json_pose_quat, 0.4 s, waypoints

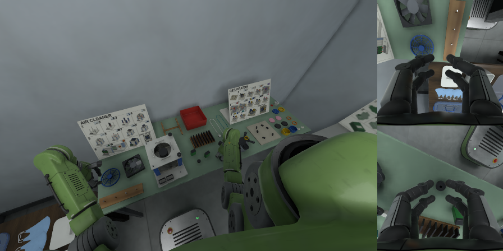R 391 -383 45, 0 0 -100, -43 90 0, 22, tips 19 -19 147, 18 19 146, -18 19 146, -18 -19 147. L 442 339 211, 0 0 -100, -100 -7 0, 23, tips 19 20 147, 18 -20 146, -18 -20 146, -18 20 146. Base. Head -21 52. Camera 103 -27 887, 58 -22 -78, -35 -94 0
{"right": {"position": [0.391, -0.383, 0.045], "rotation": [0.002, 0.220, -0.975, -0.001], "gripper": 0.022, "thumb": [0.019, -0.019, 0.147], "index": [0.018, 0.019, 0.146], "middle": [-0.018, 0.019, 0.146], "ring": [-0.018, -0.019, 0.147]}, "left": {"position": [0.442, 0.339, 0.211], "rotation": [0.000, 0.730, -0.683, -0.001], "gripper": 0.023, "thumb": [0.019, 0.020, 0.147], "index": [0.018, -0.020, 0.146], "middle": [-0.018, -0.020, 0.146], "ring": [-0.018, 0.020, 0.146]}, "base": [0.000, 0.000, 0.000], "head": [-0.360, 0.901]}

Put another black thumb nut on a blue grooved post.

{"right": {"position": [0.392, -0.381, 0.015], "rotation": [0.001, 0.225, -0.974, 0.000], "thumb": [0.019, -0.020, 0.146]}, "left": {"rotation": [0.001, 0.731, -0.683, -0.002], "thumb": [0.019, 0.020, 0.146]}, "head": [-0.359, 0.901]}
